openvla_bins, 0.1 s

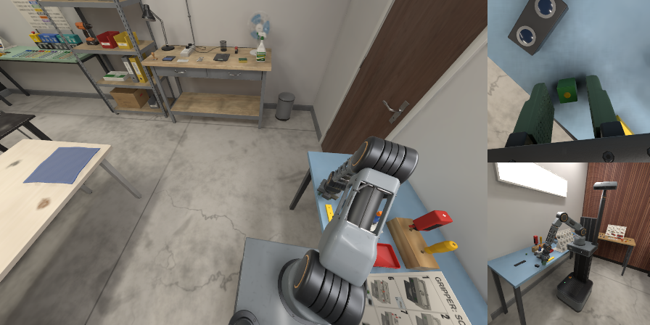R 433 169 866, 14 47 87, 80 46 -38, 36. Base. Camera 1617, 0 -63 -77

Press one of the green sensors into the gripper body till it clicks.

128 128 128 128 128 128 0 128 128 128
